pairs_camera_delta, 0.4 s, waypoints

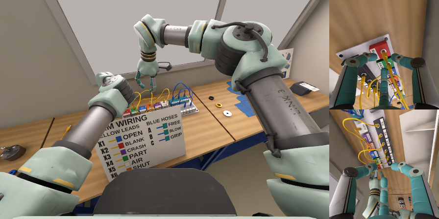R -81 -119 557, -11 58 81, -48 68 -55, 39, tips 0 -27 147, 24 14 147, -24 14 147. L -291 -21 777, 10 58 81, -52 -67 53, 38, tips 0 27 147, 24 -13 147, -24 -13 147. Base. Head 0 46. Camera 643, 0 -69 -72

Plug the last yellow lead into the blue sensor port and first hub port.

R: position x=+0 y=+0 z=+0 rotation rx=-0.1 ry=+0.3 rz=-0.4 grip=+1 thumb thumb_x=+0 thumb_y=-1 thumb_z=+0 index index_x=+1 index_y=+0 index_z=+0 middle middle_x=+0 middle_y=+0 middle_z=+0 | L: position x=-30 y=+8 z=-49 rotation rx=-0.1 ry=+0.0 rz=+0.0 grip=+1 thumb thumb_x=+0 thumb_y=-1 thumb_z=-1 index index_x=+0 index_y=+0 index_z=+0 middle middle_x=+0 middle_y=+0 middle_z=+0 | base forward=+0 left=+0 turn_left=+0.0
